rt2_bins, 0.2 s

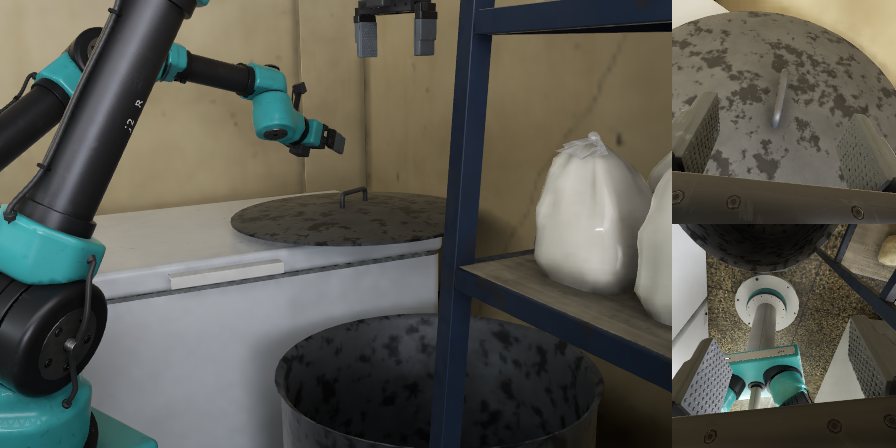R 599 -259 1272, 0 0 -100, 0 -100 0, 94. L 926 203 1073, 91 16 -39, 17 -99 0, 94. Camera -303 -937 1261, 73 65 -22, 66 -75 -3

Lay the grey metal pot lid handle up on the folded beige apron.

0 128 128 128 128 128 128 0 127 128 127 128 128 128 0
